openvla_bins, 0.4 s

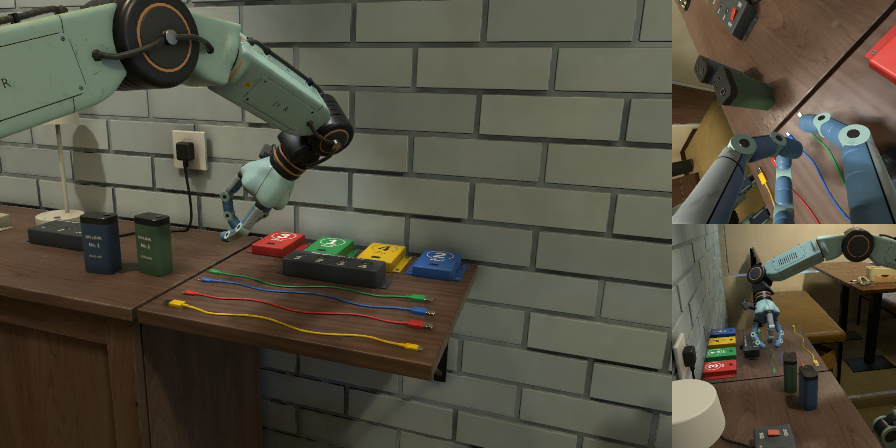R -189 0 1008, -68 62 39, 70 71 8, 27, tips 0 12 129, 23 13 147, -23 13 147. Base. Camera 1159, 1 -97 -26

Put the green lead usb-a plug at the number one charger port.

138 117 114 141 89 90 49 128 129 126 128 128 128 128 128 128 128 128 128
